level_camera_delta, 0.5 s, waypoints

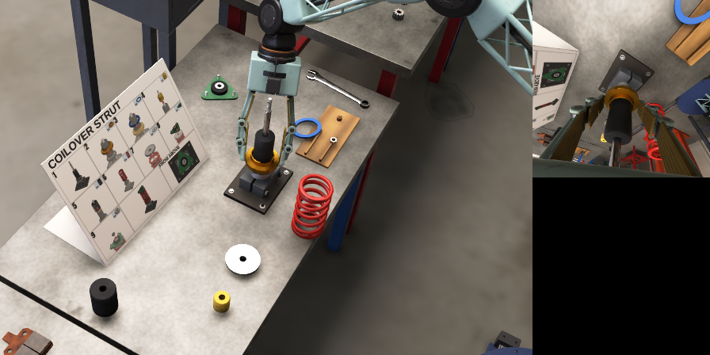R 118 1397 1222, -5 89 -46, 100 2 -8, 83. Camera 1520, 7 77 63, 100 -9 0

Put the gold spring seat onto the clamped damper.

R499501498498592498485
